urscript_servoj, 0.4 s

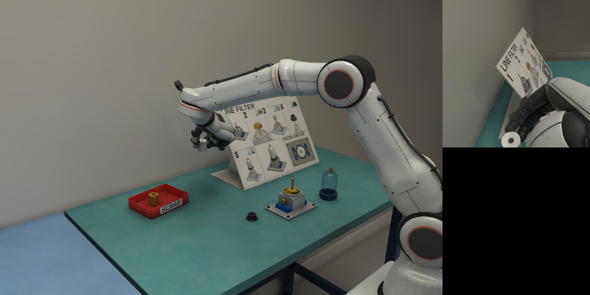R joints -15 29 80 -77 75 128, 812 7 176, 63 -7 -77, -12 -99 0, 25, tips 21 42 176, 34 87 178, 9 88 177, -14 58 82, -30 59 74. Torso joints 437. Base. Camera -217 821 614, 71 -62 -33, -66 -76 0
servoj([-0.2647, 0.5148, 1.3960, -1.3497, 1.3147, 2.2356])
rq_move(209)
set_thumb([0.021, 0.042, 0.176])
set_index([0.034, 0.087, 0.178])
set_middle([0.009, 0.088, 0.177])
set_ring([-0.014, 0.058, 0.082])
set_little([-0.030, 0.059, 0.074])
set_torso([0.437])
set_base([0.000, 0.000, 0.0000])

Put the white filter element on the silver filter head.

servoj([-0.2538, 0.2596, 1.7448, -1.3728, 1.3683, 2.3471])
rq_move(236)
set_thumb([0.022, 0.054, 0.172])
set_index([0.033, 0.081, 0.176])
set_middle([0.008, 0.083, 0.175])
set_ring([-0.014, 0.060, 0.079])
set_little([-0.030, 0.059, 0.072])
